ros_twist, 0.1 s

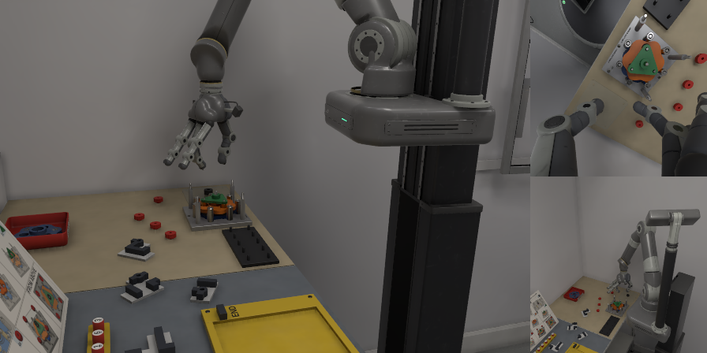R 419 -235 136, 0 0 -100, 77 64 0, 50, tips 0 -37 176, 30 125 157, 0 36 178, -30 123 158. Base. Camera 500 1081 467, -16 -95 -28, -99 16 2

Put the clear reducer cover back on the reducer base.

twist: {linear: {x: 0.006, y: -0.225, z: -0.047}, angular: {x: -0.01, y: -0.01, z: -1.32}}
gripper: {position: 0.050}
thumb: {thumb_x: 0.000, thumb_y: 0.000, thumb_z: 0.000}
index: {index_x: 0.000, index_y: 0.000, index_z: 0.000}
middle: {middle_x: 0.000, middle_y: 0.000, middle_z: 0.000}
ring: {ring_x: 0.000, ring_y: 0.000, ring_z: 0.000}
cmd_vel: {linear: {x: 0.000, y: 0.000}, angular: {z: 0.00}}
